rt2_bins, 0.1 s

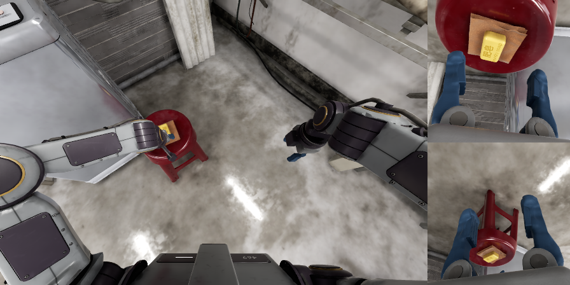R 360 -240 712, 0 0 -100, -100 0 0, 48. L 439 214 581, 32 15 -94, -43 90 0, 70. Base. Head 0 69. Camera 216 0 1132, 36 0 -93, 0 -100 0

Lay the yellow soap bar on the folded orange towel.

0 128 128 128 128 128 128 83 128 128 128 128 128 128 8 128 128 128 128 128
